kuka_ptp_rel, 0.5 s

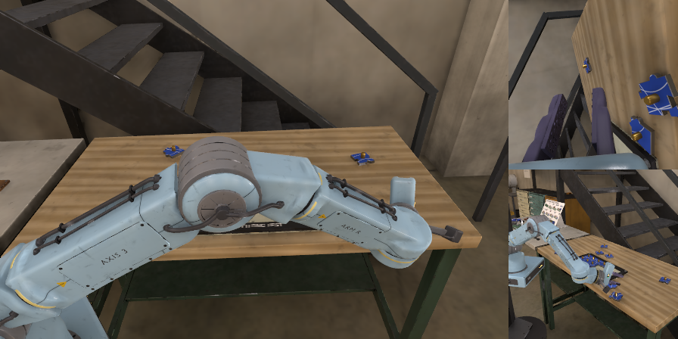R joints 33 57 2 69 -75 -54 -25, 776 -274 114, 86 33 -38, -28 -30 -91, 30. Torso joints 522. Base. Camera 178 -485 594, 54 63 -56, 75 -66 -3

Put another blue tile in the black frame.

PTP_REL {A1 3.26, A2 5.54, A3 -1.03, A4 -5.42, A5 -0.43, A6 -16.65, A7 9.89}
